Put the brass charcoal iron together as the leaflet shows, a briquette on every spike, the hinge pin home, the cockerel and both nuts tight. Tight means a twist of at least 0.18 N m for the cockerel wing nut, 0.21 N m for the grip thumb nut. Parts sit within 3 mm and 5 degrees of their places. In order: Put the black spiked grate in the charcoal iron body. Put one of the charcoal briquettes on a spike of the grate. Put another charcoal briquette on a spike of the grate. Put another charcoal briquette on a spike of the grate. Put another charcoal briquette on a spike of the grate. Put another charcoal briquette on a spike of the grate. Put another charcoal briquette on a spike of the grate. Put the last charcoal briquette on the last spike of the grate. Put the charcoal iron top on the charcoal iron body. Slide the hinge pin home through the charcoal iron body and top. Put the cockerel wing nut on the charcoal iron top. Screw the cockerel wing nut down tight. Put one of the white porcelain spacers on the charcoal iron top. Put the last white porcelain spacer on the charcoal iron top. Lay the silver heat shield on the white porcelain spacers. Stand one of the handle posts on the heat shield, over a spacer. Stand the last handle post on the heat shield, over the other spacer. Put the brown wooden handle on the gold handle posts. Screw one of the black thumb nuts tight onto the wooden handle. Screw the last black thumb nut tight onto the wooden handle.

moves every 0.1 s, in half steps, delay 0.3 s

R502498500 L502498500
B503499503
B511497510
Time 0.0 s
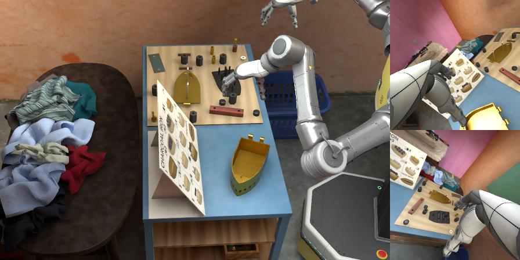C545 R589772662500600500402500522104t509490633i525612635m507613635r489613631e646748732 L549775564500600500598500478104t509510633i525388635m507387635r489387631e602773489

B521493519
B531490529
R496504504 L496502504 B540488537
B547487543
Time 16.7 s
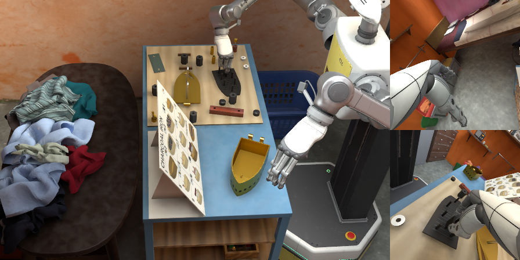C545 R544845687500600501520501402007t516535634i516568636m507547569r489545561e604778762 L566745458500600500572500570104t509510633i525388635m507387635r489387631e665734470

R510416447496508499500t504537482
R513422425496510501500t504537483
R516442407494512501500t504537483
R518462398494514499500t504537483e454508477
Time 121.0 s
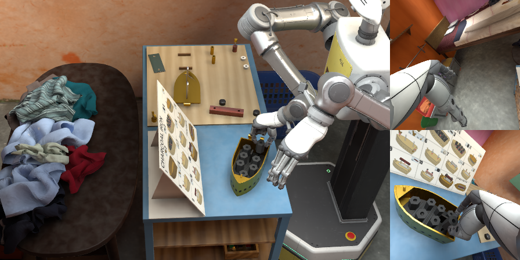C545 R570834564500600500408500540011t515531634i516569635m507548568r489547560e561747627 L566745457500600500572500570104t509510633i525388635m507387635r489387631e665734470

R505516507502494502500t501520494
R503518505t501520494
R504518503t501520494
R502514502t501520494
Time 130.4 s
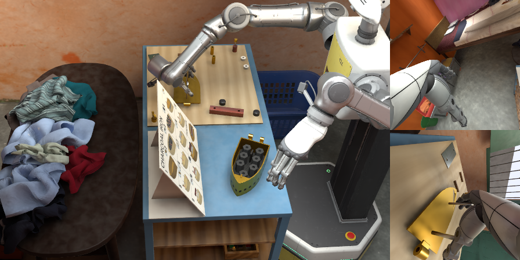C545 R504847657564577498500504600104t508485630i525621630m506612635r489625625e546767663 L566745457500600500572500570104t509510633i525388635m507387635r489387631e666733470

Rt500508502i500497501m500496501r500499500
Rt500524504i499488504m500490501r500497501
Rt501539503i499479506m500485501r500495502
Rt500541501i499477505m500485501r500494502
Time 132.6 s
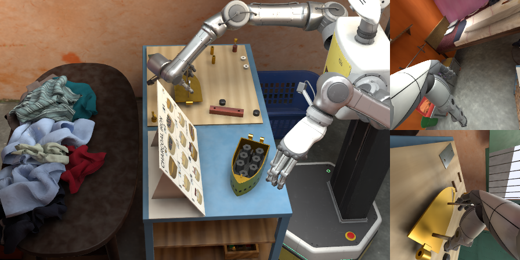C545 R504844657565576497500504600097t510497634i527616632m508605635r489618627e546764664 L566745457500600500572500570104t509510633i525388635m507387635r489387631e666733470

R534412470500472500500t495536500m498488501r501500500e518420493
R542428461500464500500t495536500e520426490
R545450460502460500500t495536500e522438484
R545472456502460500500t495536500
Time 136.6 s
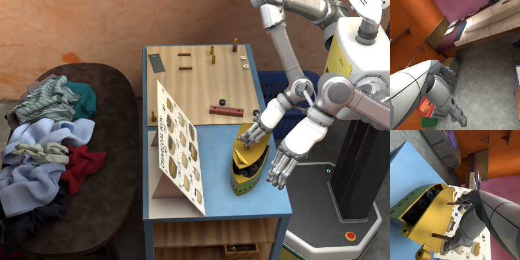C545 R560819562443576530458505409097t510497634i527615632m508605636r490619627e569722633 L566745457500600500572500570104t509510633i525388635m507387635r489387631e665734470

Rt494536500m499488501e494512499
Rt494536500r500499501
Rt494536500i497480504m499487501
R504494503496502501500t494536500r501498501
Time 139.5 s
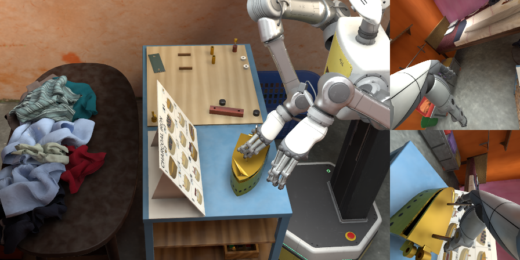C545 R559828557441575528459501409097t510496633i526614632m508604636r490616629e568730627 L566745457500600500572500570104t509510633i525388635m507387635r489387631e665733470

Rt492537500
Rt492537500
Rt492537500
Rt492537500
R503490505496500501500t492537500
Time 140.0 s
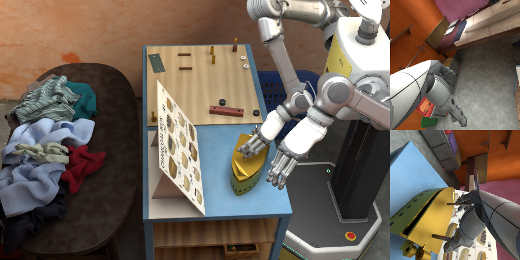C545 R559828557441575528459502409097t510496633i526614632m507604636r490616629e568730627 L566745457500600500572500570104t509510633i525388635m507387635r489387631e665733470

R503486505t492537500
R504486503t492537500
Rt492538499
Rt492538499
Rt492537499
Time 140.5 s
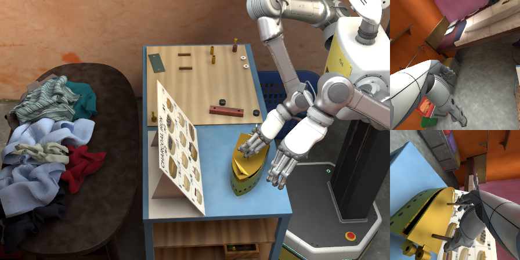C545 R559827558441576528459501409097t510496633i526614632m507604636r490616629e567729627 L566745457500600500572500570104t509510633i525388635m507387635r489387631e665733470

Rt492537500
R504492503t492537500
R504490503498502500500t492537499
R504494503t492538499i498483503
R504500501t491537499
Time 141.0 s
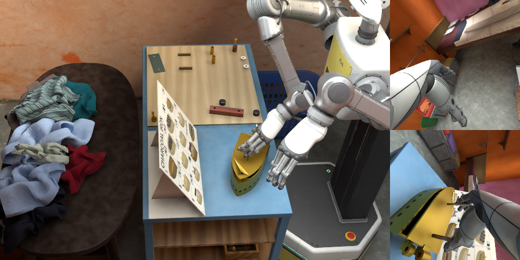C545 R559826557441576527459501409097t510496633i526614632m507604636r490616629e567729627 L566745457500600500572500570104t509510633i525388635m507387635r489387631e665733470

R504502503t491537499
Rt491537499
R504496503t491537499
R506494501t491537499
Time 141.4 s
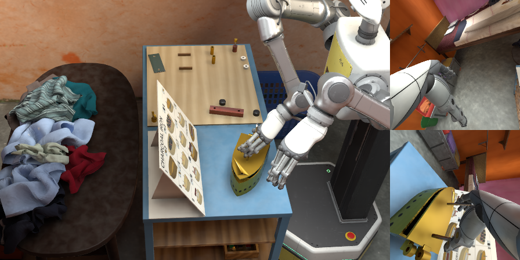C545 R559827557441576528458501409097t510496633i526614632m507604636r490616629e567729627 L566745457500600500572500570104t509510633i525388635m507387635r489387631e665733470

R504494499t491537499
R502494498t491537499
R500496502t491537499
Rt491537499
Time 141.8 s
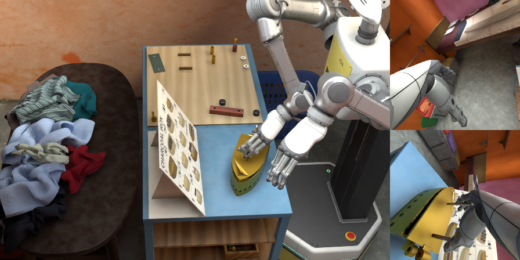C545 R559827558441576528458501409097t510496633i526614632m507604636r490616629e567730627 L566745457500600500572500570104t509510633i525388635m507387635r489387631e665733470

Rt491537499
R504496503t491537499
R504500503t491537499
R504502503t491537499
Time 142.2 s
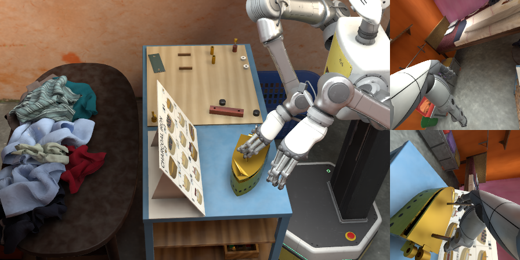C545 R559828557441576528458501409097t510496633i526614632m507604636r490616629e567730627 L566745457500600500572500570104t509510633i525388635m507387635r489387631e665733470

R504504501t491537499
R504506501t491537499m499489501
R504506503t491537499
R504506503t491537499
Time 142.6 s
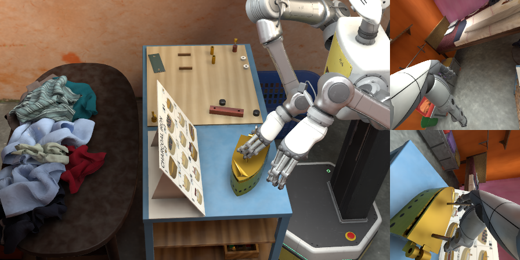C545 R559829558441576528458501409097t510496633i526614632m507604636r490616629e567731627 L566745457500600500572500570104t509510633i525388635m507387635r489387631e665733470

Rt491537499
Rt491537499
R502494502t491537499
Rt491537499
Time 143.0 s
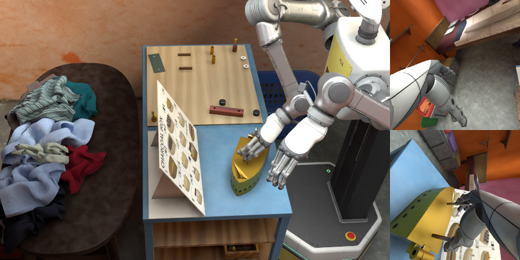C545 R559831557441576528458501409097t510496633i526614632m508604636r491616629e566733626 L566745457500600500572500570104t509510633i525388635m507387635r489387631e665733470

Rt491537499r501498501
Rt491537499
Rt491537499
Rt491537499i497483503r501497501
R502498502t494520501i498491502m499494500r501498500
Rt499502500i500499500m500499500r500499500
Rt500499500i500501500m500501500r500501500
Rr500501500
Ri500500499r500502499
Rt500500501i500501499m500500501
Rt500498500i500505496m500504500r501505497
Rt499490497i499512493m499513496r500508495
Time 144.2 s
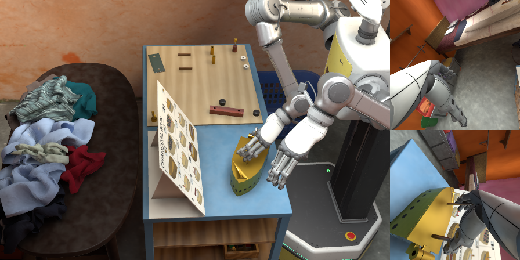C545 R559831557441576528458500409102t509493633i527616631m508606636r490617629e566734626 L566745457500600500572500570104t509510633i525388635m507387635r489387631e665733470

Rt498484492i499515490m498517492r499509494
Rt498484492i499515489m499515491r498508494
Rt499488494i499513490m500511492r499508493
Rt499495498i499508494r499508494
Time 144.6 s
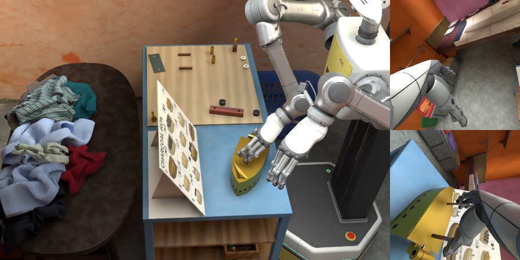C545 R559831557441576528458500409104t508486631i526625625m507616634r490624624e566734626 L566745457500600500572500570104t509510633i525388635m507387635r489387631e665733470

Ri499503498r500505496
Ri500499501r500501500
Ri500498502r500499501
Ri500497502r500498502
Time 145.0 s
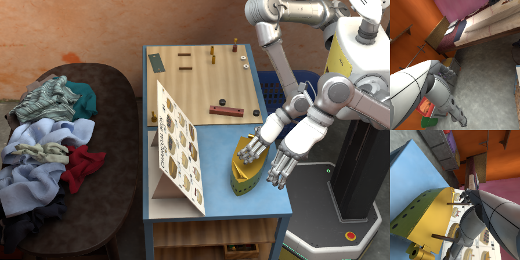C545 R559831557441576527458500409104t507472625i525640614m507630624r489635616e566734626 L566745457500600500572500570104t509510633i525388635m507387635r489387631e665733470

R502494502i500497502r500497502
R502486502i500497503r500497503
R502472502t500499500i500497503r500497502
R502454502i500497503r500498502
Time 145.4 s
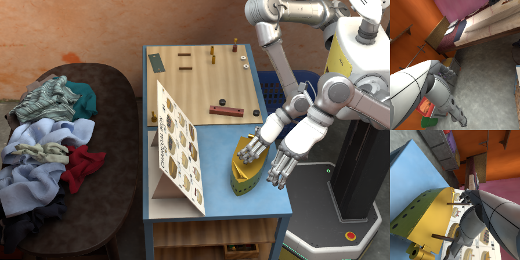C545 R559831557441576527458500409104t507471625i525637616m507630624r489634617e566734626 L566745457500600500572500570104t509510633i525388635m507387635r489387631e665733470

R502442502
R502440502t500498498i500498502
R504438503t500498498i500497502e517454516
R502432502i500497502e521450518
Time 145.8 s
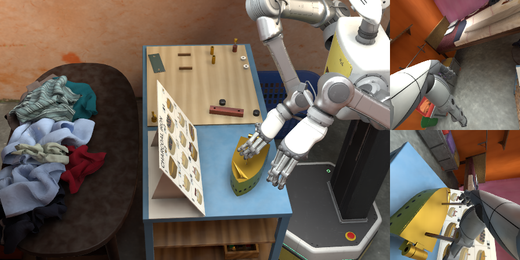C545 R559825558441576527458500409104t507474626i525634620m507630624r489631620e567730628 L566745457500600500572500570104t509510633i525388635m507387635r489387631e665733470

R502420500t500499500i500497502e524446525
R502408500t500499500
R502410502
R502432502t500501500
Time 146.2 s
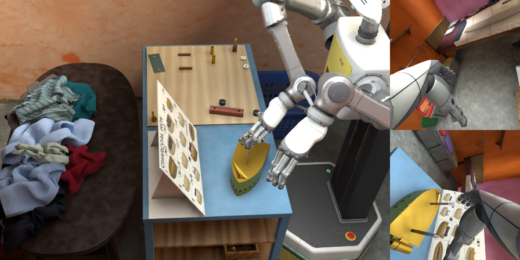C545 R559811558441576527458500409104t507472624i525630622m507630624r489630620e570720633 L566745457500600500572500570104t509510633i525388635m507387635r489387631e665733470

R502460502
R502482502502500500500
hold
hold
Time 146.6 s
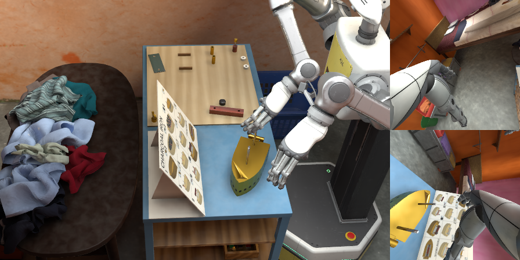C545 R559796558441576527458500409104t507472625i525629623m507630624r489630620e574710639 L567745457500600500572500570104t509510633i525388635m507387635r489387631e665734470

hold
hold
R502500502498498498500
R502500500495496493500
R500500498492492486500
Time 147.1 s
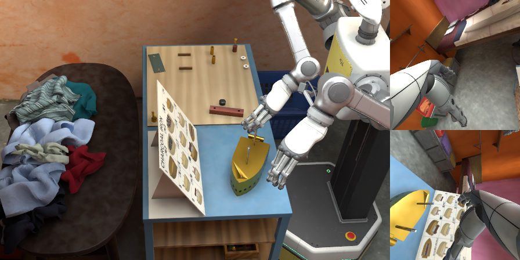C545 R559794558441576528458501409104t507474625i525629623m507630624r489630620e575709640 L566745457500600500572500570104t509510633i525388635m507387635r489387631e665734470

R501500496488488479500
R499496496485486475500
R496492497481482472500t500498499
R494488501475480471500
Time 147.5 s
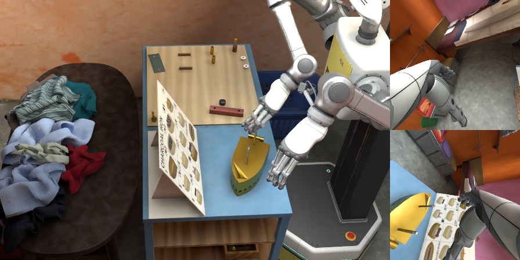C545 R559795557445581523462500407104t507474625i525629623m507630624r489630620e572710643 L566745457500600500572500570104t509510633i525388635m507387635r489387631e665734470

R491482506469476470500
R483476515465474469500
R474468528461472472500
R468462541456474475500
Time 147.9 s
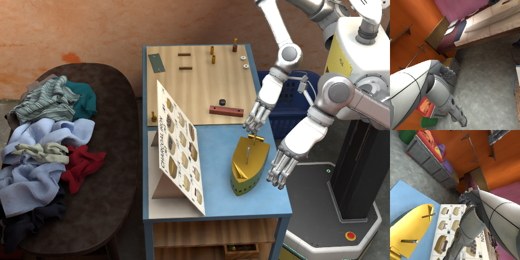C545 R559794555461592504474493404104t507473625i525629623m507630624r489630620e563717657 L566745457500600500572500570104t509510633i525388635m507387635r489387631e665734470

R460458557451474480500
R452456578448476486500
R448460600449478492500
R448466620449480500500
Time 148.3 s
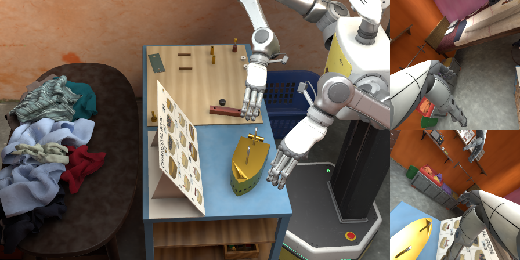C545 R554787559481594471489469406104t507473625i525629623m507630624r489630620e554732682 L566745457500600500572500570104t509510633i525388635m507387635r489387631e665733470

R446476638449484510500
R441492656453488521500
R431514674460494537500
R422542689472498552500
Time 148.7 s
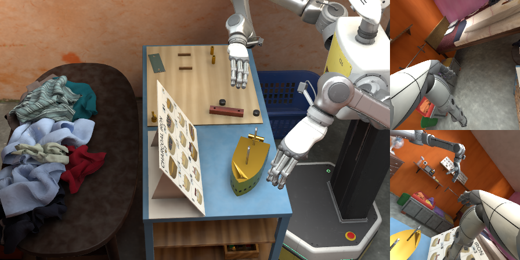C545 R543778579490577437502437422104t507473625i525629623m507630624r489630620e557753714 L566745457500600500572500570104t509510633i525388635m507387635r489387631e665733470

R420572700483502564500
R430600712496502571500
R449620720510500571500
R477630724521496567500
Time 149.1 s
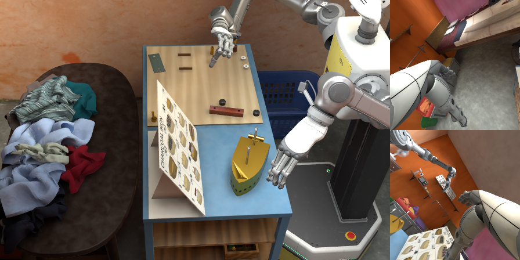C545 R528782615473553420527424441104t507473625i525629623m507630624r489630620e575771742 L566744458500600500572500570104t509510633i525388635m507387635r489387631e665733470

R508632720527490558500
R539626718531486549500
R564612706531482539500
R581594691531478530500
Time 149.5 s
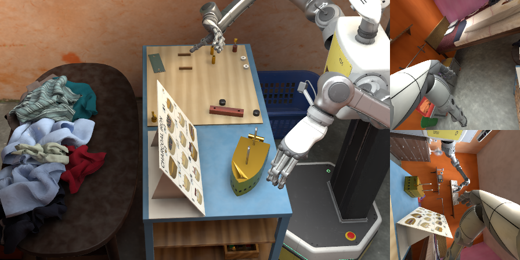C545 R518806661450539423560451437104t507473625i525629623m507630624r489630620e595776757 L566744458500600500572500570104t509510633i525388635m507387635r489387631e665733470

R592576675529476520500
R596558655524476513500
R594542635519478506500
R584528612516482503500
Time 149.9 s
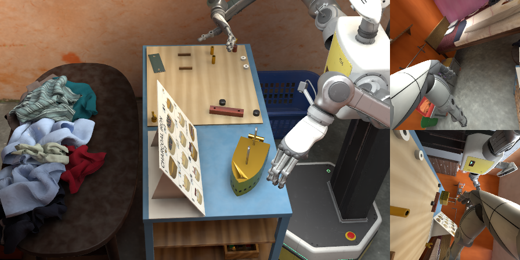C545 R532828703449540424578483439104t507473625i525629623m507630624r489630620e611774765 L566744458500600500572500570104t509510633i525388635m507387635r489387631e665733470

R572516590512484500500
R558508566509488498500
R541502543507492497500
R522500521
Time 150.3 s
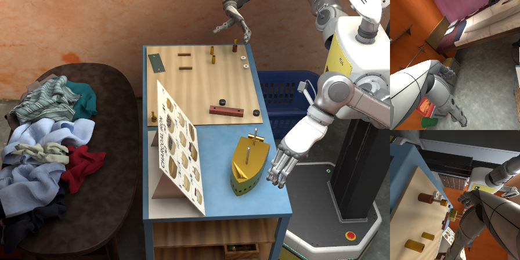C545 R551836730457547423586495449104t507473625i525629623m507630624r489630620e620769767 L566744458500600500572500570104t509510633i525388635m507387635r489387631e665734470

R509500506
hold
hold
hold
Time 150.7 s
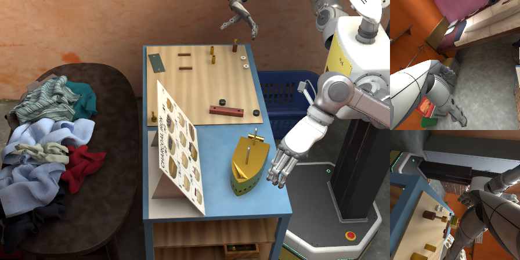C545 R558837738462550422588495453104t507473625i525629623m507630624r489630620e623767768 L566744458500600500572500570104t509510633i525388635m507387635r489387631e665734470

hold
hold
R501498496
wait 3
Ri500500501m499499500
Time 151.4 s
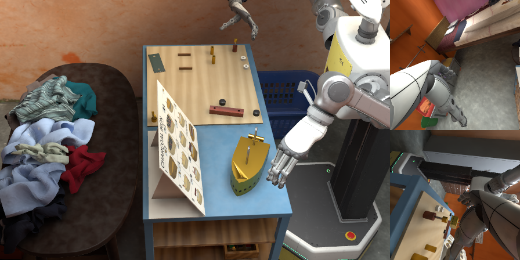C545 R558837737462550422588495454104t507473625i525629623m507630624r489630620e623767768 L566744458500600500572500570104t509510633i525388635m507387635r489387631e665734470

Rt500502501i498497503m499486503r499494502
Rt501508504i495491507m498449497r498466505
Rt502514507i493486509m499431477r499426484
Rt502514506i494487507m501440457r501428459
Ri497491504m502471466r501457450
Rr502487472
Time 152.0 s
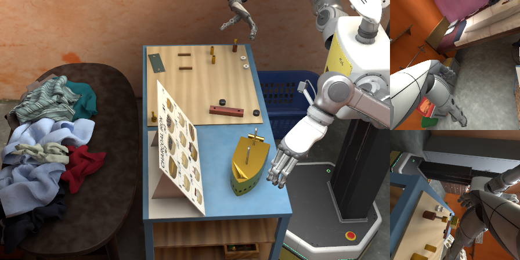C545 R558837737462550422588495454104t507476627i522626627m505607627r488617624e623767768 L566744458500600500572500570104t509510633i525388635m507387635r489387631e665734470

Rm500498493r501498491
Rm501498495r501500495
R503498496500498500500t501506501i500497501
R501500494t502509501i500494501
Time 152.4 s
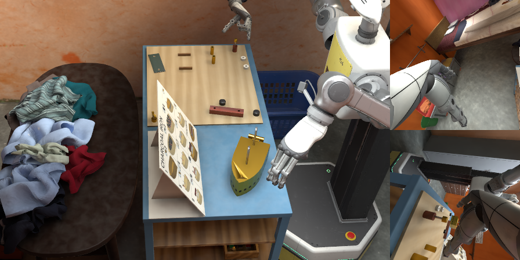C545 R558837737462550422588495454075t509490633i517613634m506549585r489544577e623767768 L566744458500600500572500570104t509510633i525388635m507387635r489387631e665734470

R500502492t502511501i500491501
R499504494t502510500i500491500
R501506496t502510500i500491500
R502508498t502510500i500490500
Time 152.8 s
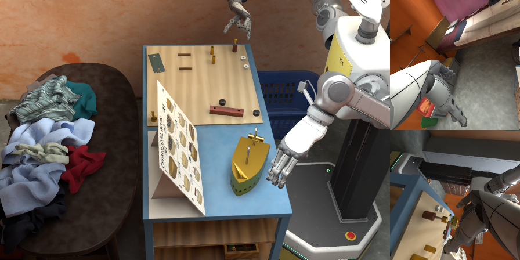C545 R558837737463550422589495454066t510496634i517609635m507547581r490544572e623767768 L566744458500600500572500570104t509510633i525388635m507387635r489387631e665734470

R504510501t502511500i500490500
R502512500t502511500i500490500
R502512500t502510500i500490500
R502512500t501509500i499489500
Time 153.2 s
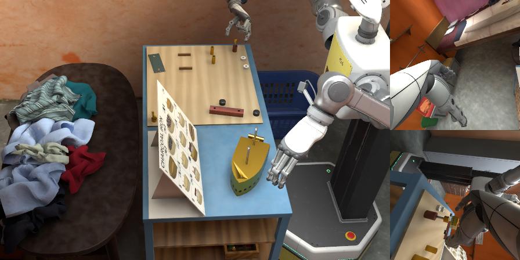C545 R557839736463550422589495454046t512509634i517596636m507547581r490544572e622768768 L566744458500600500572500570104t509510633i525388635m507387635r489387631e665734470

R502508500t501507500i499489500
R502506498t501506500i500495500
Rt500501500i500495500
Rt500502500i500496500
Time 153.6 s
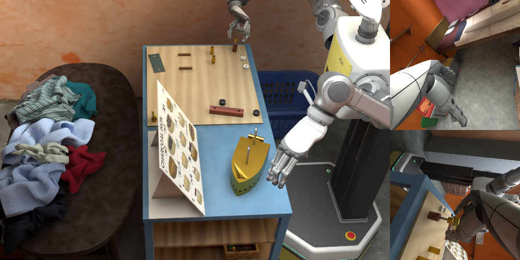C545 R558842736463550422589495454026t514522634i516582636m507547581r490544572e622770768 L566744458500600500572500570104t509510633i525388635m507387635r489387631e665734470

Ri500496499
Rt501512498i502487497m500501498r500500498
Rt500501500i500499500m499501500r500499500
Rt500501501i499500501
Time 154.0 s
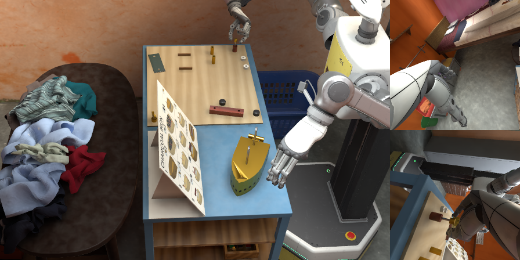C545 R558843736463550422589495454018t515526634i516574636m507546580r490544572e621771768 L566744458500600500572500570104t509510633i525388635m507387635r489387631e665734470

Rt500501501i499500501m500500501r500500501
Ri500496500
Rt501505500i501495500
Rt501505500i501496500
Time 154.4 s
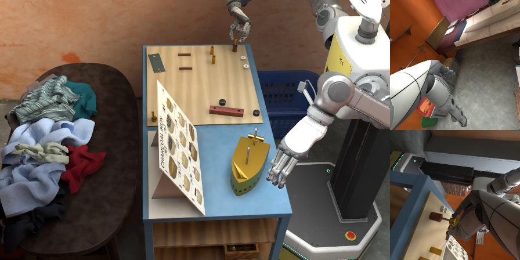C545 R558843736463550422589495454012t515530634i517570635m506547580r490543571e621771768 L566744458500600500572500570104t509510633i525388635m507387635r489387631e665734470

Rt501504500i501495500
Rt501504500i500495500
Rt500504499i500496499r500500499
Rt501509497i501492497m500500497r500500497
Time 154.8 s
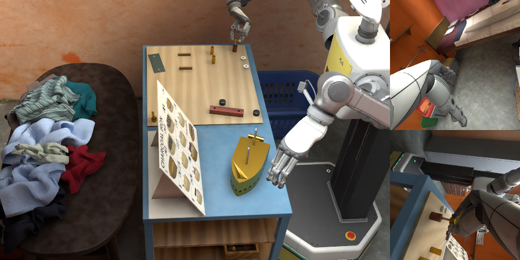C545 R558843736463550422589495454004t516536634i517565635m507547580r490543572e621771768 L566744458500600500572500570104t509510633i525388635m507387635r489387631e665734470

Rt501513495i502489495
Rt501512496m500500496r500500497
Rt501513496i502488496m500500497r500500497
Rt501513496m500500497r500500497
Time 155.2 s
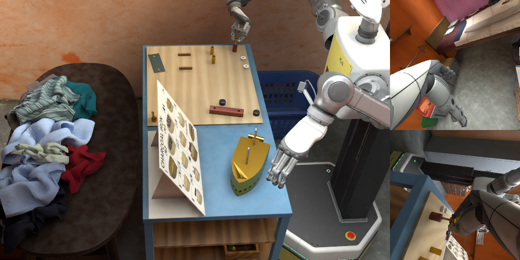C545 R558843736463550422589495454001t516538634i517562635m507547580r490544570e621771768 L566744458500600500572500570104t509510633i525388635m507387635r489387631e665734470

Rt501513496m500500497r500500497
Rt501513496m500500497r500500497
Rt501513496m500500497r500501497
Rt500513496m500500497r500501497
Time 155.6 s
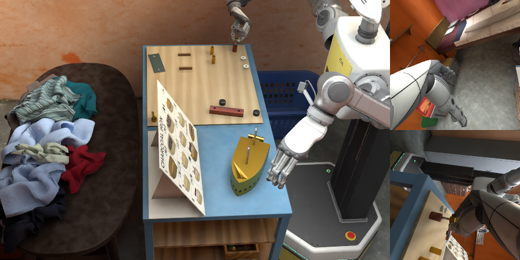C545 R557843736463550422589495454000t517539634i517561635m507548575r490544566e621771768 L566744458500600500572500570104t509510633i525388635m507387635r489387631e665734470

Rt500513496m500500497
Rt500513496m500500497r499501498
R502492500t500513496m500501497
R502484500t500513496r500502499
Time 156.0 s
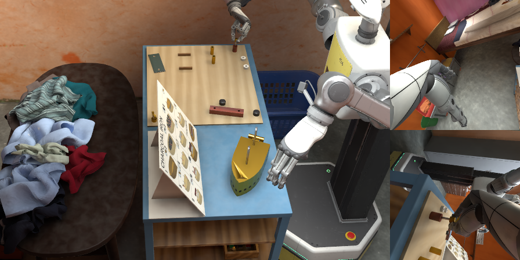C545 R557843736463550422589495454000t517539634i517561635m507548571r490544562e621771768 L566744458500600500572500570104t509510633i525388635m507387635r489387631e665734470

R504472501t500513496
R504462503t500512496i502488496r500501500
R506456503t501510497
R502456500t500509497
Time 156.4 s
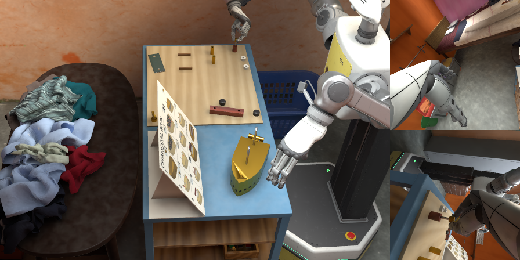C545 R557842736463550422589495454000t517540634i518560635m507549568r489546560e622770768 L566744458500600500572500570104t509510633i525388635m507387635r489387631e665734470

R500460500t499496502i499505502m500499506r500498505
R500514498t500499502i500501502m499498513r500497511
R502530498t500502501i500499501
Rt500502500
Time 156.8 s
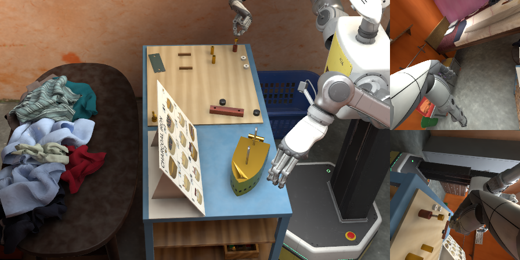C545 R558834736462550422589495454000t518545633i518556634m507549567r489547560e624765768 L567744458500600500572500570104t509510633i525388635m507387635r489387631e665734470

Rt501507498i501493498m500501500r500500501
Rt501513495i502487495m501500497r500500497
Rt501510496i502491496
R504498503t499499499i500501499m500499500r500500499
